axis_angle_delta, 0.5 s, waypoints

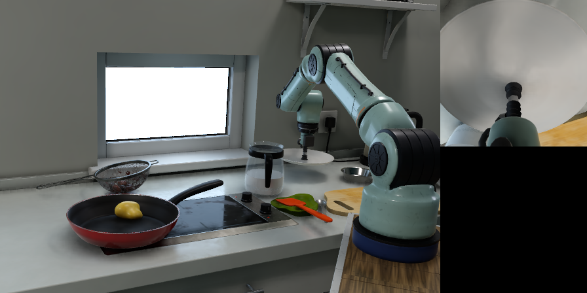R 549 -722 56, 1 0 -100, -91 -41 0, 0. Camera 318 1025 497, 29 -93 -23, -95 -30 5

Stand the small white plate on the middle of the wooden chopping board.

position: -15.3 12.2 1.3; rotation: 0.02 0.04 -1.00 9.4
